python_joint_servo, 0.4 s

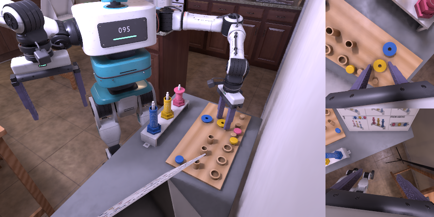R joints -27 127 40 111 -57 85 -140, 393 -299 247, 0 0 -100, 0 -100 0, 128. L joints 91 50 -102 91 90 -78 -65, 499 290 33, 0 0 -100, -96 26 0, 62. Torso joints 378. Base. Camera 960 -245 626, -69 36 -62, 46 89 0
right.servo_j([-0.473, 2.220, 0.699, 1.932, -0.996, 1.481, -2.436])
right.gripper.move(0.128)
left.servo_j([1.582, 0.881, -1.778, 1.595, 1.573, -1.369, -1.126])
left.gripper.move(0.062)
torso.move(0.378)
base.move(0.000, 0.000, 0.000)

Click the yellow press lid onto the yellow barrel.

left.servo_j([1.567, 0.879, -1.781, 1.591, 1.565, -1.356, -1.127])
